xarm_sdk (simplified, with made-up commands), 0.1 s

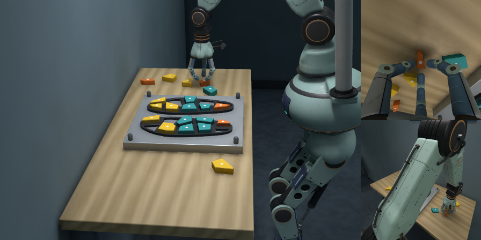R 405 -80 42, 0 0 -100, 8 100 0, 30, tips 0 -23 146, 20 11 147, -19 12 147. Base. Camera 240 1673 784, 13 -87 -47, -99 -13 -4
arm.set_servo_cartesian([405.2, -80.1, 42.3, -179.9, -0.3, 175.4])
arm.set_gripper_position(177)
arm.move_thumb(0.0, -22.9, 146.4)
arm.move_index(19.9, 11.2, 146.7)
arm.move_middle(-19.5, 11.6, 146.6)
base.move(0.0, 0.0, 0.0)

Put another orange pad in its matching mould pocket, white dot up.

arm.set_servo_cartesian([405.2, -79.4, 42.0, -179.7, -0.1, 175.3])
arm.set_gripper_position(176)
arm.move_thumb(0.0, -22.5, 146.3)
arm.move_index(19.9, 11.1, 146.8)
arm.move_middle(-19.4, 11.7, 146.7)
base.move(0.0, 0.1, 0.0)
